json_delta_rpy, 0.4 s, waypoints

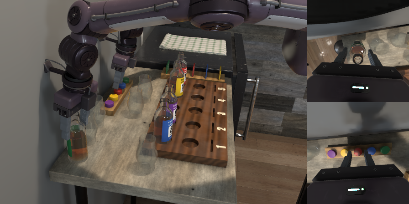R 651 -77 923, 21 0 -98, 0 -100 0, 38. L 658 272 958, 13 -4 -99, -24 -97 0, 64. Base. Camera 351 894 1414, 15 -86 -49, -98 -19 4

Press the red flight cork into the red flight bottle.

{"right": {"position": {"x": -0.6, "y": -0.5, "z": -10.0}, "rotation": {"roll": 0.1, "pitch": -0.2, "yaw": 0.0}}, "left": {"position": {"x": -0.8, "y": 0.2, "z": -18.0}, "rotation": {"roll": 0.0, "pitch": -0.1, "yaw": 0.0}}}
